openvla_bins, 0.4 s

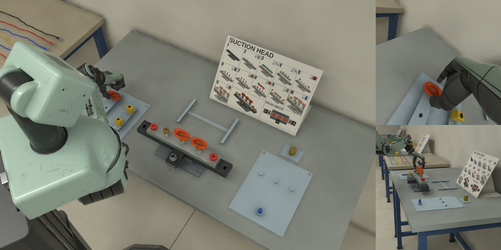R -338 -152 1677, 4 59 81, 54 -69 48, 27, tips 19 24 148, 20 88 150, 8 52 89, -13 49 80. Base. Camera 1326, -4 -59 -81

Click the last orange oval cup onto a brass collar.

129 137 140 128 128 128 51 128 131 128 128 125 128 128 128 128 128 128 128 128 128 128
